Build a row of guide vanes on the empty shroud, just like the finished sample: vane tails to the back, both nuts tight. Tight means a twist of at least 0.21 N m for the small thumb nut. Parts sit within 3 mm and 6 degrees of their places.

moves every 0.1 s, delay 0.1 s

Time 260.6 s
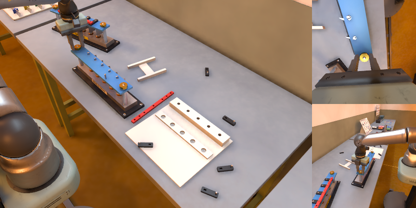C546 R418667492500600500417499444029e361591425

R501500501
R501500501501504500500
R501500501500524500500
R501500501500545499500e489517505
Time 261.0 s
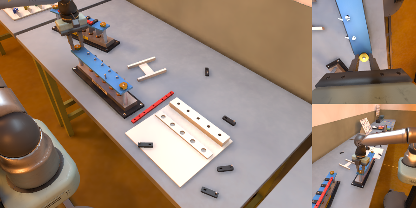C546 R418667492499600500413499450029e361590425

R501500501500553499500
R501500500500551500500e490518505
R501500500500532500500
R501501500500511500500
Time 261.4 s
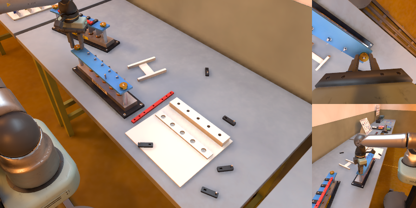C546 R418667492500600500402500520029e356598427

hold
hold
R500501500500500499515
R500501500500500499510
